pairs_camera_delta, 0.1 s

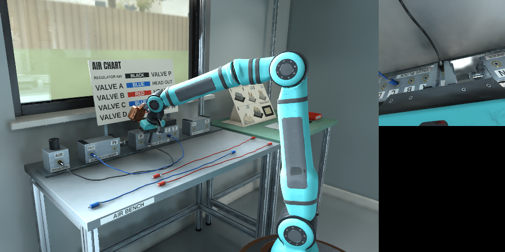R -196 74 1377, -29 81 51, -73 16 -66, 13. Camera 483, 1 -97 -25

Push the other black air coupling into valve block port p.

position x=-8 y=+5 z=+7 rotation rx=+0.4 ry=-1.0 rz=-0.3 grip=-13
